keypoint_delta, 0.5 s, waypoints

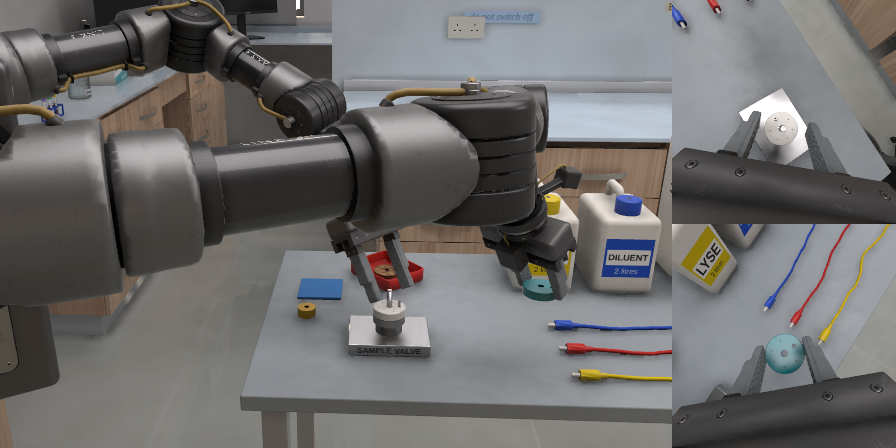R 281 410 858, 39 86 34, 66 0 -75, 46. L 78 445 918, 36 85 -38, -72 0 -69, 58. Camera 537, 0 35 94, 100 0 0

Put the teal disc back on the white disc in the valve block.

R500500500506499492493499507 L485465507515495497457527532
